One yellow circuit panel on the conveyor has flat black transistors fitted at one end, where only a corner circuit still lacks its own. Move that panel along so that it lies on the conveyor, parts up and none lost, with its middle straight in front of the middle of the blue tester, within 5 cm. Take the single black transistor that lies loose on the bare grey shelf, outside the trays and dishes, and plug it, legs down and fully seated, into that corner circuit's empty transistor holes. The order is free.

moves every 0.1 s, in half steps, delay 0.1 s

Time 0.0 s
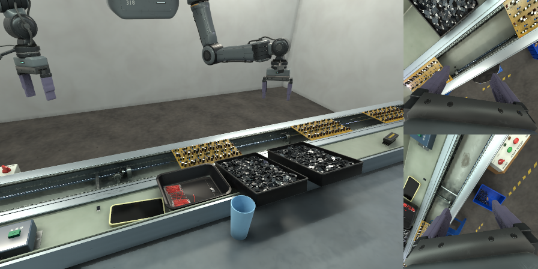C530 R371581449504599490409508541094e314494501 L589602514505599488408509538094e521569577

hold
B500505500
B499519500
B499534500
B499543500
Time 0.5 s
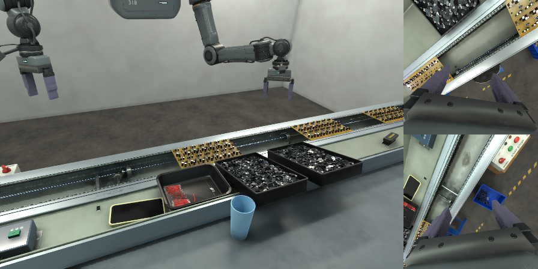C530 R375580451503599490409508542094e317494502 L593603515504599488408509538094e524569578

B499543500
B499534500
B499518500
hold
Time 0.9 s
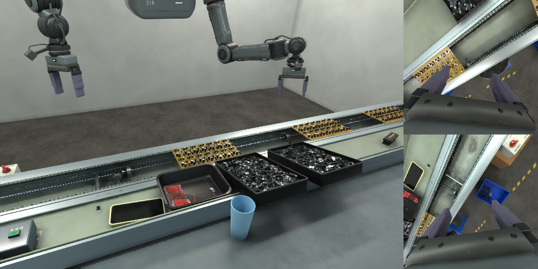C530 R392581458504599490409508541094e334494509 L610602523505599488408509538094e540569585

hold
hold
hold
hold
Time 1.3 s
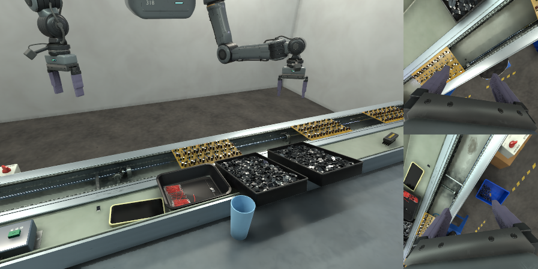C530 R391581458504599490409508541094e334494510 L609602522505599488408509538094e540569586

hold
R513514473494492500460 L461500480494508492460
R530528447486482503460 L424500459487516485460
R531532436484480503460 L406502450485520481460
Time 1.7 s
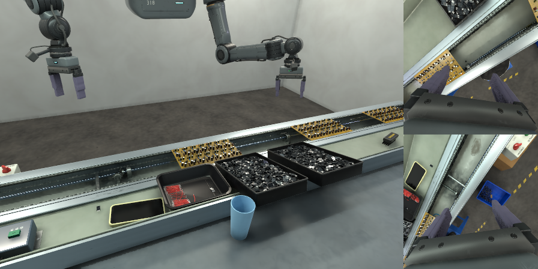C530 R393583454504599487408509537094e335494508 L604602520508599485410514542094e538570587

R533532436484480501460 L410500450485520481500
R535532438484480501473 L412500452483518483500
R535532436482480503500 L412500452483518483460
R533532436482480503500 L410498452483520483460
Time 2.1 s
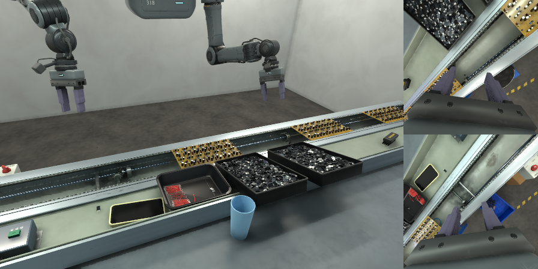C530 R400590440505597476403510521050e342498501 L584602509519594471420532551060e526574595

R533532438484480501500 L410498452485520483468
R533532438484480501500e533512474 L410498450485520481500
R535532436482480501500 L410498450483520481500
R537530436482480503500 L410496450483520483500e549492522
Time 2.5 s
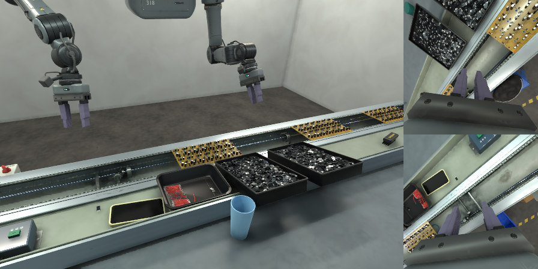C530 R407597427508594466401510505050e350501495 L563602498527586457435549558021e526575605

R535532438482480503500 L408498450485518483500e562486503
R537530436482480501500 L410498450485518483500e561484481
R535530436484480501500 L408496452483520483500
R533530438484478501500 L406498454483520483500
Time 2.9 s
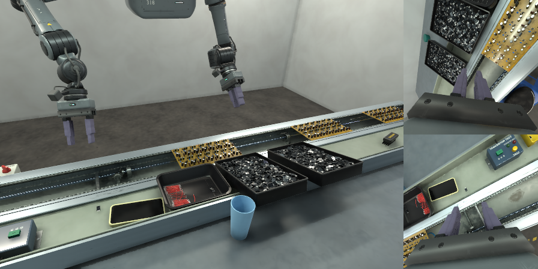C530 R414603414511590457401508491050e358506490 L546601489531578445448562559021e539572605

R533532438482478503500 L406498452485520481500
R535530438482480503500 L406498452485520481500e491496440
R537530438484480501500 L408496452485520483500e479498445
R535530438484480501500 L408496452485518483500e466500450
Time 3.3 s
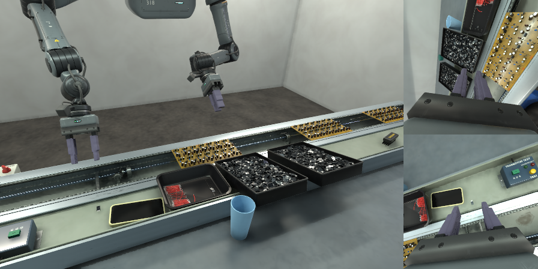C530 R421610401517584449403504474050e369512485 L525601479532566431467575557021e542571594

R531528442484482501500 L412496456485518483500e460500456
R520518465488488501500 L445496473491512488500e475500475
Le494500492
hold
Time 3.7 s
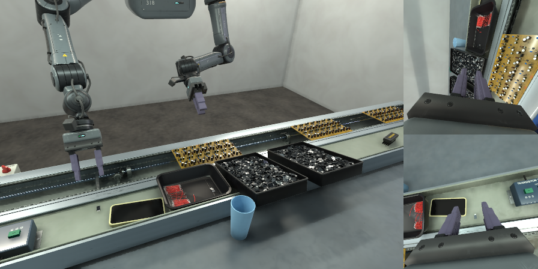C530 R428616389523579443407500462050e381518483 L507600470530555422483584552021e534570584

hold
hold
hold
R500500498
hold
